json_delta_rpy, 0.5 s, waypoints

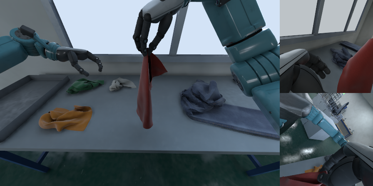R 493 -20 383, 7 23 -97, -49 85 17, 0, tips 18 42 123, 20 54 125, 3 51 124. L 555 192 291, -47 -67 -57, -82 58 0, 46, tips 15 -16 124, 21 -77 125, 4 -77 125. Base. Head 0 40. Camera 200 0 466, 76 0 -64, 0 -100 0

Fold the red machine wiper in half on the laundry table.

{"right": {"position": {"x": -2.0, "y": 0.0, "z": 1.1}, "rotation": {"roll": 0.0, "pitch": -0.1, "yaw": 0.0}, "thumb": {"thumb_x": 1.0, "thumb_y": 23.9, "thumb_z": -11.9}, "index": {"index_x": -0.6, "index_y": -17.4, "index_z": -8.1}, "middle": {"middle_x": 1.1, "middle_y": -7.4, "middle_z": -3.9}}, "left": {"position": {"x": -2.1, "y": 0.0, "z": 0.6}, "rotation": {"roll": 0.0, "pitch": -0.1, "yaw": 0.0}, "grip": 0.49, "thumb": {"thumb_x": 0.2, "thumb_y": -0.2, "thumb_z": 0.0}, "index": {"index_x": 0.0, "index_y": 0.6, "index_z": 0.0}, "middle": {"middle_x": 0.0, "middle_y": 0.7, "middle_z": 0.0}}, "base": {"forward": -74.1, "left": 0.1, "turn_left": -0.3}}
